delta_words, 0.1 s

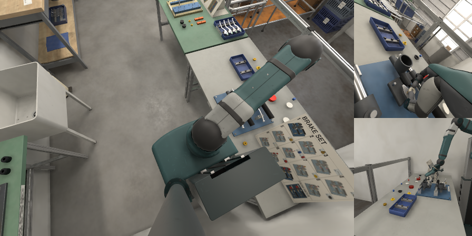R 524 847 478, 0 100 0, 78 0 62, 5, tips 18 32 107, 18 60 108, 6 45 64. Base. Head -25 68. Camera 928, 0 93 37, 100 0 0

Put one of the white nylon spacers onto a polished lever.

R down 6 close 5t500502498i501496498m500500500 B500500500
